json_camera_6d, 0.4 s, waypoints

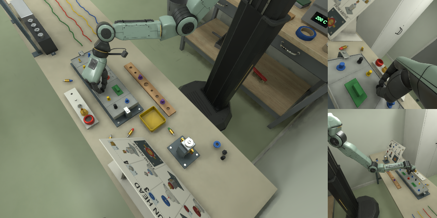R -300 -97 861, -8 51 86, -50 72 -48, 2, tips 19 41 148, 22 69 150, 8 54 76, -14 52 68. Camera 799, 4 -47 -88
{"arm": {"position": [-0.300, -0.097, 0.861], "rotation": [0.861, 0.468, -0.200, -0.503, 0.721, -0.478], "gripper": 0.002, "thumb": [0.019, 0.041, 0.148], "index": [0.022, 0.069, 0.150], "middle": [0.008, 0.054, 0.076], "ring": [-0.014, 0.052, 0.068]}}

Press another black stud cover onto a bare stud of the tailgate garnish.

{"arm": {"position": [-0.299, -0.099, 0.857], "rotation": [0.865, 0.459, -0.205, -0.498, 0.728, -0.470], "gripper": 0.004, "thumb": [0.019, 0.039, 0.148], "index": [0.022, 0.069, 0.150], "middle": [0.008, 0.054, 0.076], "ring": [-0.014, 0.052, 0.068]}}
